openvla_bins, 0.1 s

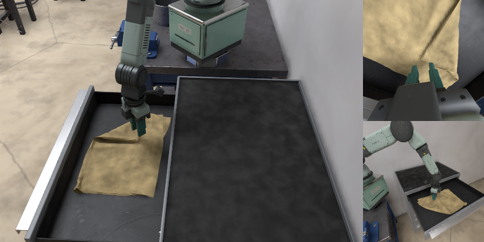R -146 27 1125, 1 73 69, -62 -53 57, 27. Camera 850, 0 -73 -68

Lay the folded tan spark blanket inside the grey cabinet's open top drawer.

126 128 127 128 140 139 74
